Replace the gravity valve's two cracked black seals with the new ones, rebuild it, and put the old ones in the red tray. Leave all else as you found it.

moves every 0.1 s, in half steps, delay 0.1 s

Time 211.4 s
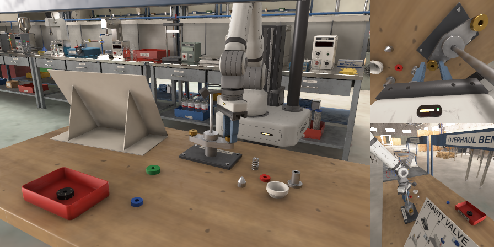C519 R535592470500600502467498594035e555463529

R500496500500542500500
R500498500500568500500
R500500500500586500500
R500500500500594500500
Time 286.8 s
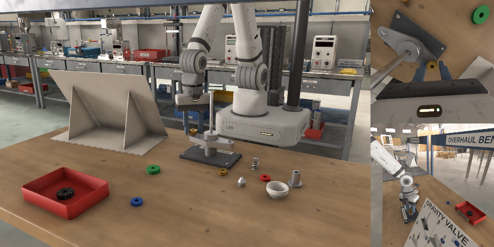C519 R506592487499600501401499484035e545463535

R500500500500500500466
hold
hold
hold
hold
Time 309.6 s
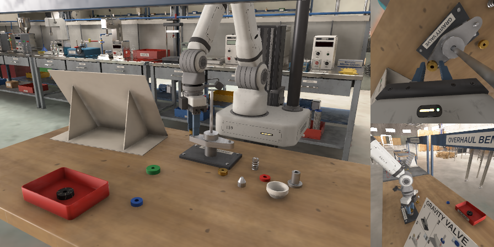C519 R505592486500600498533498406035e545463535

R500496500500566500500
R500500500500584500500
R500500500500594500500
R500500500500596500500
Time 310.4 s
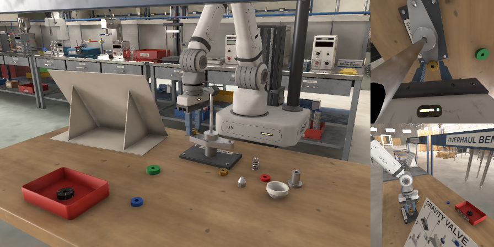C519 R506592487498600499435498424035e545462535

R500500500500578500500
R500500500500556500500
R500500500500530500500
hold
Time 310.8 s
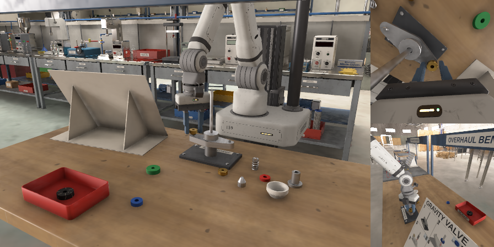C519 R506592487498600500402498479035e545462535

hold
R500500500500500500465
hold
hold
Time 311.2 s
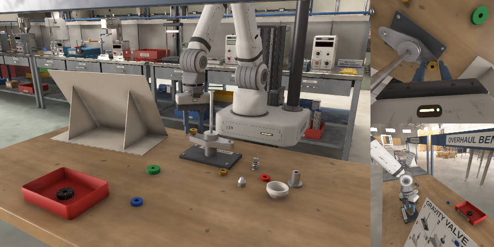C519 R506592487498600500401498484034e545462535

hold
hold
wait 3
R500500500500480500500
R500498500502458499500
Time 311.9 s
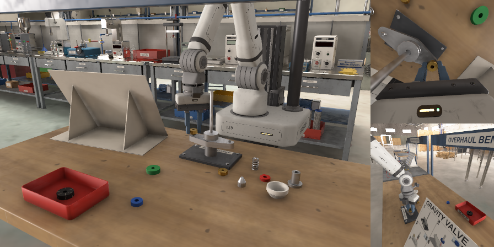C519 R506592487498600500401498484026e545462535

R500498500502434499500
R500498500500414500500
R500498500500406500500
R500498500500404500500
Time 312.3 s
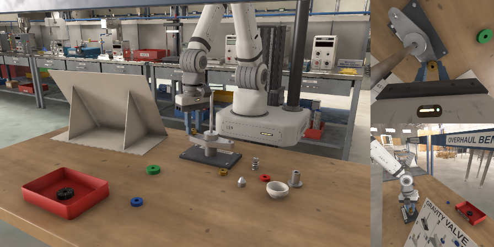C519 R506592487498600500418498443026e545462535

R500498500500404500500
R500496500500404500500
R500496500500404500500
R500496500500406500500
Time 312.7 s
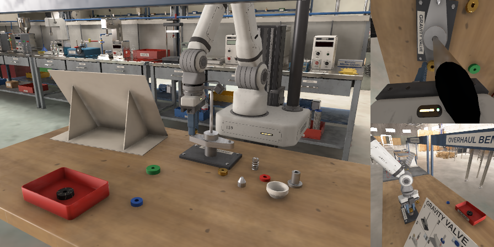C519 R505592487499600499473499404026e545462535

R500496500500422500500
R500496500500444500500
R500496500500470500500
hold
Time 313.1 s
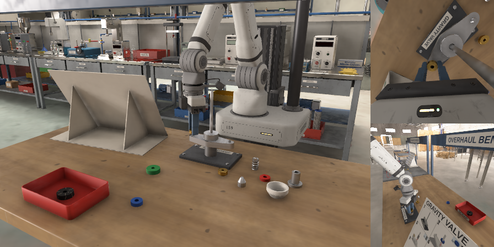C519 R505592486500600498529499404026e545462535

R500496500500498500500
hold
hold
R500500500
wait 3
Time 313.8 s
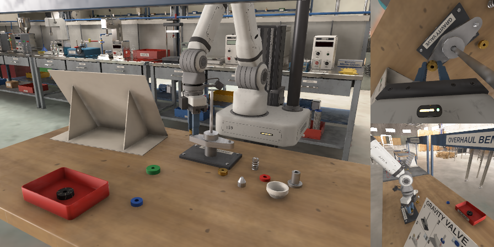C519 R505592486500600498533499406026e545462535

R500500500500500500515
R500500500500500500509
hold
hold
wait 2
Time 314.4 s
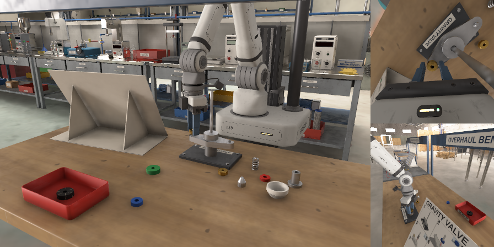C519 R505592486500600498533499406035e545462535

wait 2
R500498500500520500500
R500498500500542500500
R500498500500566500500
R500498500500584500500
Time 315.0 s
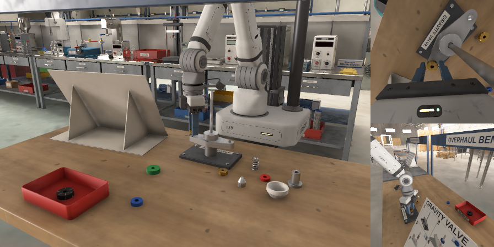C519 R505592486499600498514499401035e545462535

R500500500500594500500
R500500500500596500500
R500500500500596500500
R500500500500596500500
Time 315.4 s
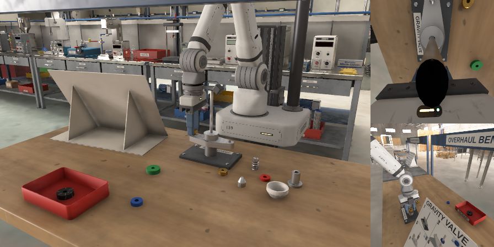C519 R506592487499600499449499414035e545462535

R500500500500598500500
R500500500500594500500
R500500500500576500500
R501500502500556500500
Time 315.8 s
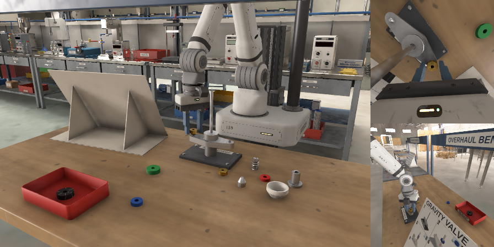C519 R506592487498600500406498465035e545462535

R501500502500530500500
R500500500500510500500
hold
hold
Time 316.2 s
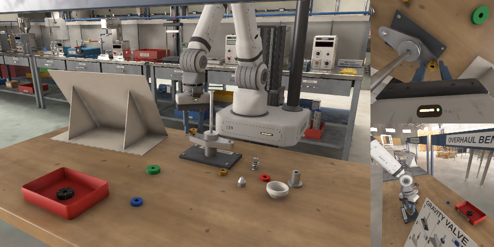C519 R506592487498600500401498484035e545462535

R500500500500500500465
hold
hold
hold
hold
